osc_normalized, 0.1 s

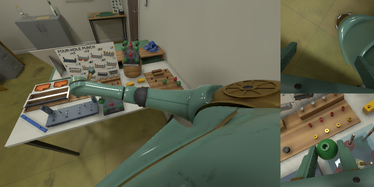R 616 -99 949, 54 -40 -74, -59 -81 0, 37. L 97 335 749, 0 0 -100, 0 -100 0, 110. Base. Head -38 51. Camera 109 -47 1417, 49 -39 -78, -62 -79 0

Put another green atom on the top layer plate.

[0.001, -0.001, -0.032, 0.000, 0.000, 0.000, 0.51, 0.000, 0.000, 0.000, 0.000, 0.000, 0.000, -1.00, 0.000, 0.000, 0.000, 0.000, 0.000]
